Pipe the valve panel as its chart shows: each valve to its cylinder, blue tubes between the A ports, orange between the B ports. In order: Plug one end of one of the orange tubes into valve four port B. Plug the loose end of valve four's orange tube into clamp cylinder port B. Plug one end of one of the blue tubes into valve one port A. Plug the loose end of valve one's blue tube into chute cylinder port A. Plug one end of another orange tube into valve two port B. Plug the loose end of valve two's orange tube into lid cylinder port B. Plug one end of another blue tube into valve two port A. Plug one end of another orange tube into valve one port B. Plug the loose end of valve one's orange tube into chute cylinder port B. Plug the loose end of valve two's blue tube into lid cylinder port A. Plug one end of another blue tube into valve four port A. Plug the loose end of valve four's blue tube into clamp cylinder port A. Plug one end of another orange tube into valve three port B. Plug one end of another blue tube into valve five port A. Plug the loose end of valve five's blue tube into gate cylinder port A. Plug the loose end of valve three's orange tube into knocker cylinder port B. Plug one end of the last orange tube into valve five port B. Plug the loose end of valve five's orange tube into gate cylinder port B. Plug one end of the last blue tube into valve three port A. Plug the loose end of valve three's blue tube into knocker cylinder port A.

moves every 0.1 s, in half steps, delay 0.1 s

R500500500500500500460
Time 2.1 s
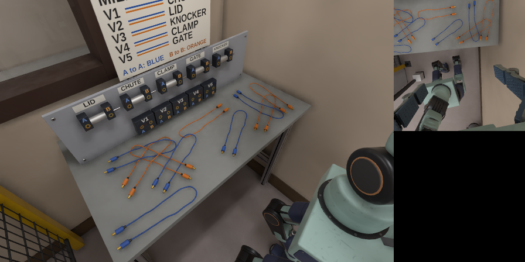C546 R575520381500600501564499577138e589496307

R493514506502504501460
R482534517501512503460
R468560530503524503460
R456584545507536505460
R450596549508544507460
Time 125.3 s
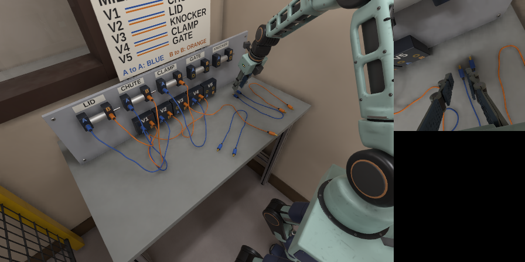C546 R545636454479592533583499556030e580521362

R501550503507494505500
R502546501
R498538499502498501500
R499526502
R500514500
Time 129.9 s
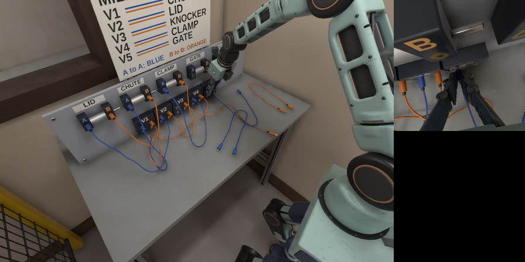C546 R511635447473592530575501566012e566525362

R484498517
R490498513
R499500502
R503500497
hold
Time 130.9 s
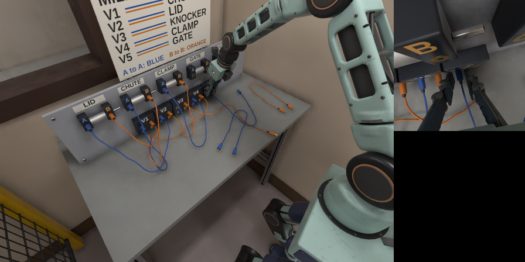C546 R511636447472591531575501566030e567524362

R503500497
R505496493
R510478487
R516454481
R528428468
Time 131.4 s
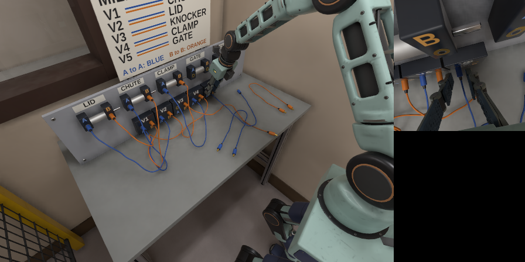C546 R513631444472591531575500566030e569520358

R539410458
R550400458
R557404471500502500500
R571422507
R580440541498504499500
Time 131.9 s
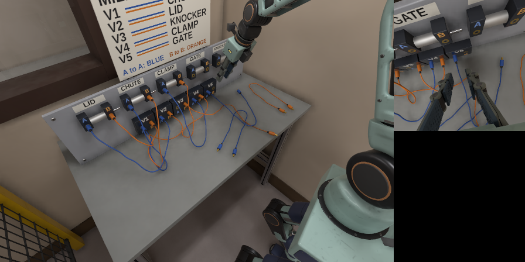C546 R526608436472590533576500565030e578507343

R581472572498506499500
R575502587498506499500
R565540583500506500500
R557570571502506501500
R537592547503506499500
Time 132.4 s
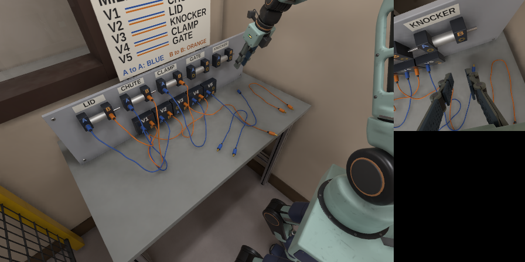C546 R547610457474591533579501561030e585514355

R522608531501506498500
R508600516
R505578509502504501500
R503552503
R502536501
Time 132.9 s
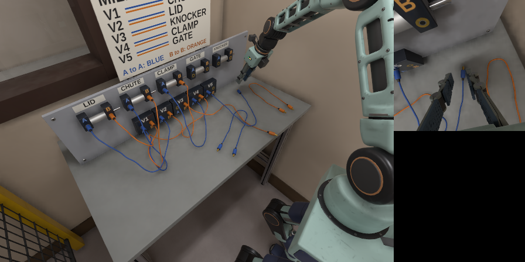C546 R551632462476591534582500558030e586523365

R500516500
R500504500
hold
hold
R497518501500522500500
R497534503501544498500
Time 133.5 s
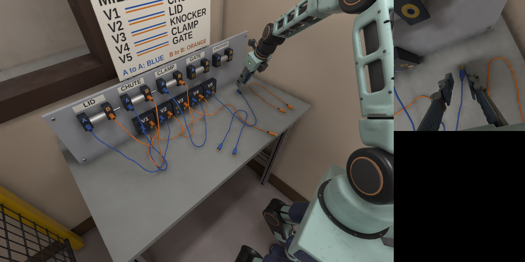C546 R551636463476591535583500556030e584525367

R495546502501540498500
R499544502502524501500
R502538501502512501500
R498528499
hold
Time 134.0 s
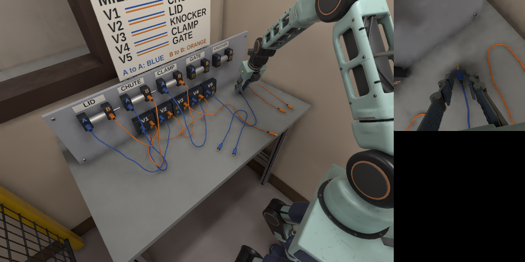C546 R550647463486590540594500533030e574529369

R500504500
hold
hold
R500500500500500500470
hold
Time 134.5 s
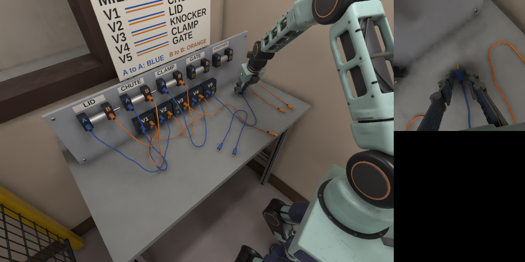C546 R550648463486590540594500533030e574529369

hold
hold
hold
hold
R501496498
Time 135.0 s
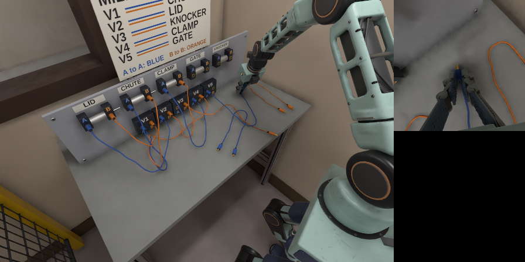C546 R550648463486590540594500533012e574529369

R505474493
R511444489498498499500
R516412483498494499500
R520390478500490500500
R520380473500488500500
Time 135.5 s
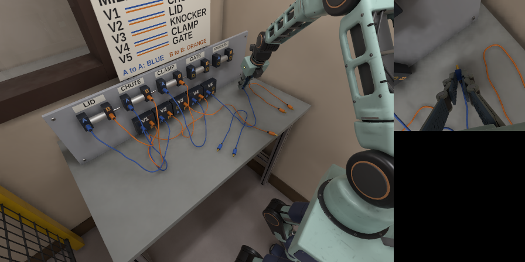C546 R553633460485590540593500536012e579519360

R514380471498488499500
R493386458498486499500
R471398445498486499500
R442426431498486499500
R417454423498486499500
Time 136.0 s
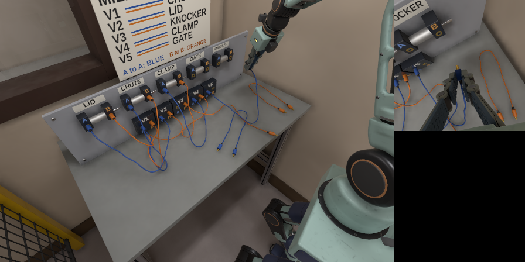C546 R553606450481590538589499546012e583508345

R405480420498486499500
R402490423497486501500
R399492424497486501500
R399496431498486499500
R391508455498486499500
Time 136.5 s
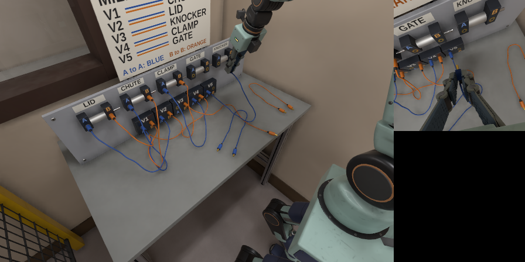C546 R525598427476591534581500558012e577502330

R388522482498486499500e464520535
R410530515
R438530535501496503500
R462522534
R479514526
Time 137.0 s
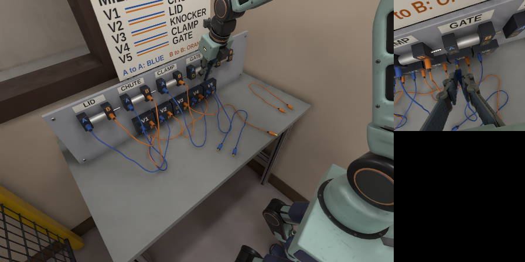C546 R501605427474591531576500565012e567508341

R490506513
hold
hold
hold
hold
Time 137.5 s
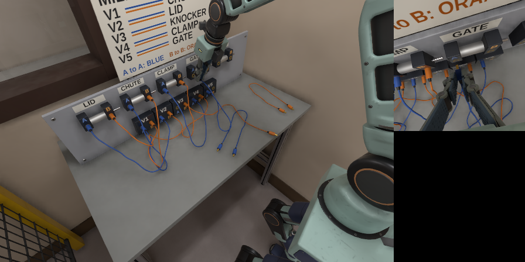C546 R499606430473591532576500565012e566510342

hold
hold
R497500507500498500500
R495500513502496501500
R492502514
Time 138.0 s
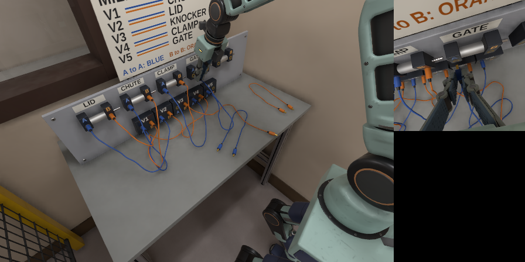C546 R499606430473591532576500565012e566510343

R491500511
R488498514
R486496518
R483496521
R479496524
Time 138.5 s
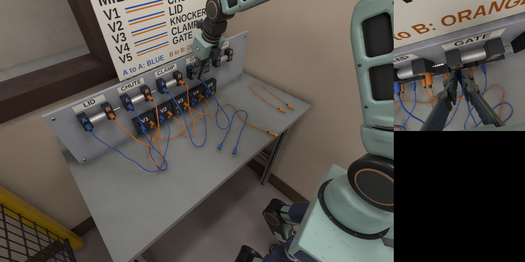C546 R497606433474592530575500566012e564513347

R482498523
R487498516
R495500507
R503500499
R503500497503500503500
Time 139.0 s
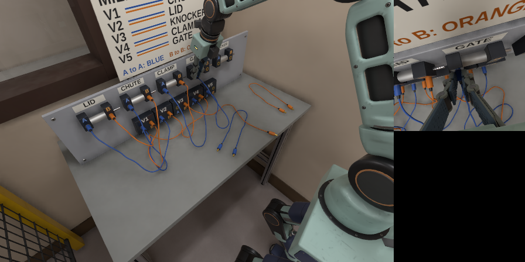C546 R496606434473591531575500566012e564512346

hold
hold
R503498499500500500518
hold
hold
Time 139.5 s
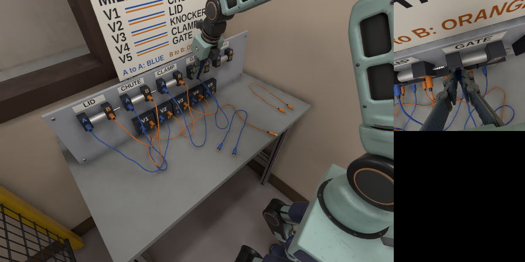C546 R496606434472591532575500566014e565512346

hold
R502502496
R506498492
R516488481
R530478469500504500500
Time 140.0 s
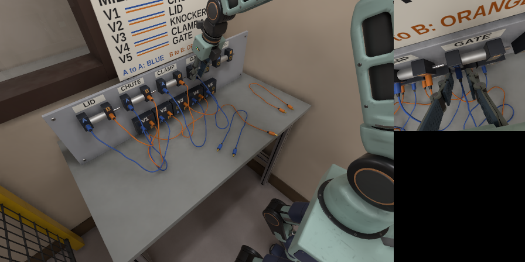C546 R497606433472591532575500566030e565511345

R547474454500526500500
R559480446499550497500
R560490449499562497500
R558500459499568497500
R560510464499570497500
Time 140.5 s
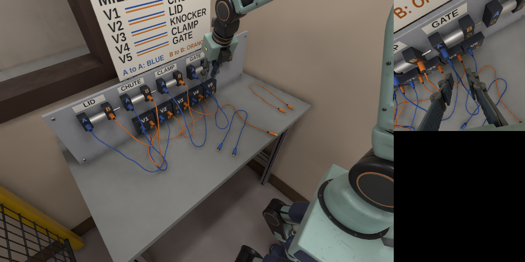C546 R511601420486591540595500533030e568502326

R562516465499570497500
R561520467499570497500
R560526469499570497500
R560528470498572499500
R562528471500570500500
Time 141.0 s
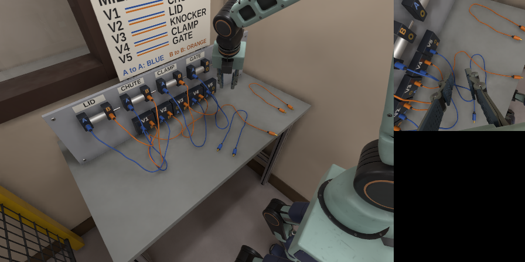C546 R528606410513591539594500467030e565502321

R562528469501570498500
R560528469499570497500
R558528470498570499500
R559528472500570500500e487510521
R560528470500570500500
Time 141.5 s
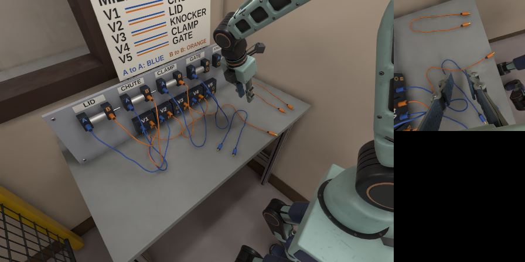C546 R543613403533591524559500419030e560504323

R560530470500570500500
R557532471500568500500
R554534473500568500500
R553540476500568500500
R550544477500568500500
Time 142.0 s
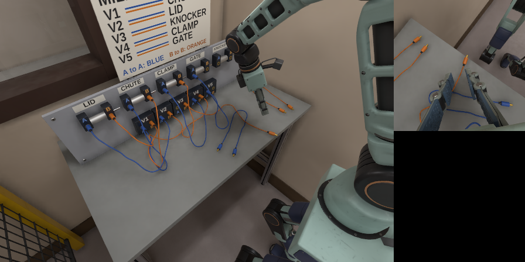C546 R561623394540591496490501401030e556508332

R541544484500558500500
R527540492500542500500
R519536495500526500500
R514528497500510500500
R509516499
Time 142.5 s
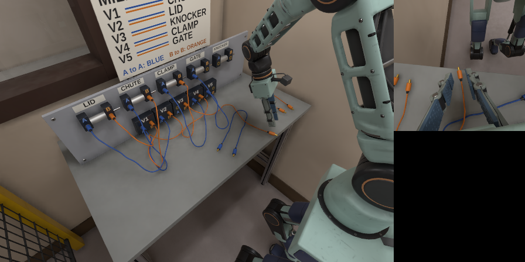C546 R570634391535591480450500414030e553513340

hold
R498500499500500500500
R498498499
R499502502
R500518504502502501500
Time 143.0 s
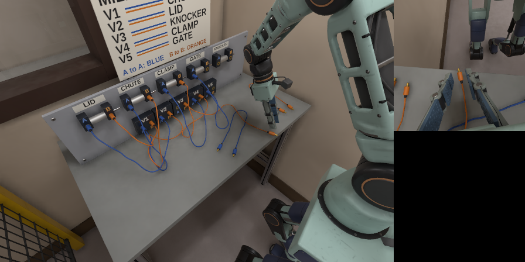C546 R570636391535591480449500414030e553514340

R500538504501504503500
R501546503
R501546503500502500500
R499536502
R500526500
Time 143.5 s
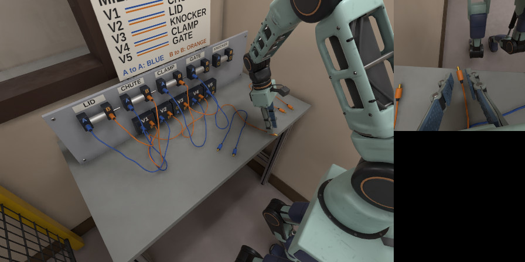C546 R570646392534592479447500415030e550519346

R500514500502500501500
hold
hold
R500498500500500500470
hold
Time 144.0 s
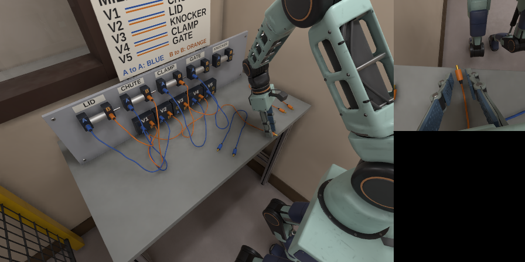C546 R570649392534592480447501415030e549520347

hold
hold
hold
hold
R500496500
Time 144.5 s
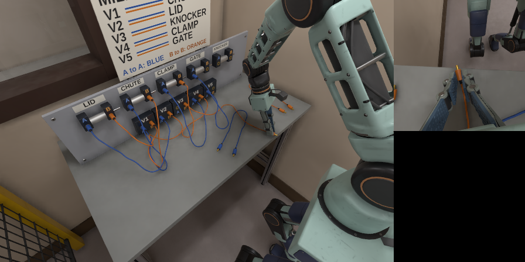C546 R570648392534592479447501415012e549520347

R500472500
R500444500501494503500
R502424501503470508500
R501414503504444510500
R498412510502432512500
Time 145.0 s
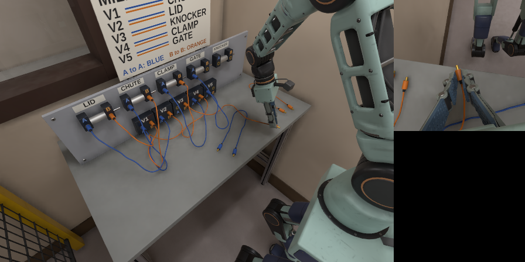C546 R570633392532594490467501405012e558509335

R494418519500430511500
R491428533498428510500
R491434544499428508500
R487444557498428506500
R484456567498430504500
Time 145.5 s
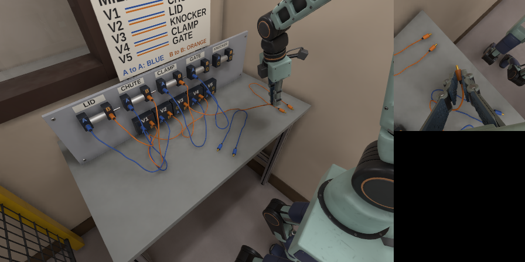C546 R568614400525596508528500404012e571501324

R480466574498426504500
R482474577499426502500
R481478579500428500500
R479480578502428501500
R480478580502426501500
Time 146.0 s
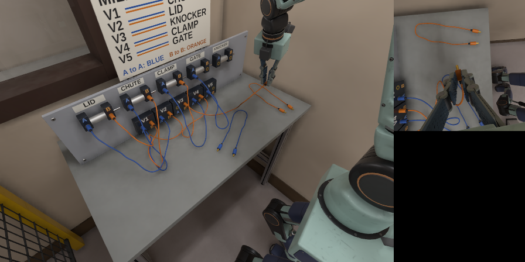C546 R563606421514597520583499444012e573502329

R483480577504428500500
R481482579506426500500
R477482577508428501500
R475486578512428503500
R472494575514428503500
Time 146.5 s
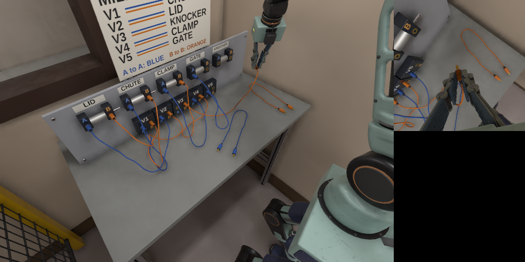C546 R558600443497596529599500510012e575506340

R465502574515426506500
R460510570514432508500
R459518563510452506500
R458524556507472505500
R464524541
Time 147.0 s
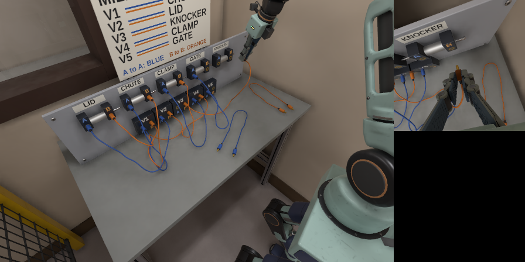C546 R546603464475592530577500564012e581518359

R477518525
R487508510502500501500
R497502503
hold
hold
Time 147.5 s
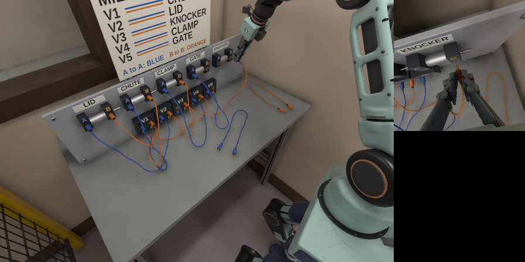C546 R543605467474591531576500565012e580521362

R495502507
R490502513502498501500
R488504513
R488500513
R488496514
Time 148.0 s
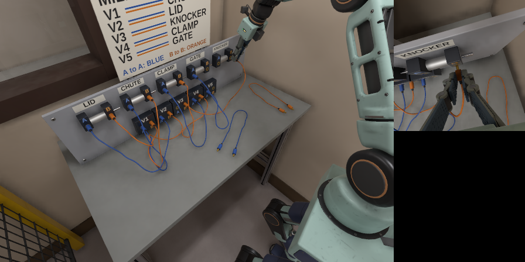C546 R541606469473591532576500565012e579523364

R484496517
R483496521
R479496526
R480498522
R485498515
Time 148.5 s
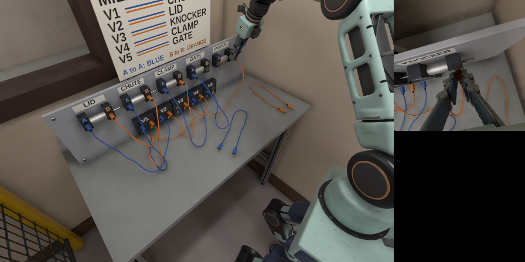C546 R539605472475592529576500565012e577527368

R495500507
R502502496
R504502495
hold
hold
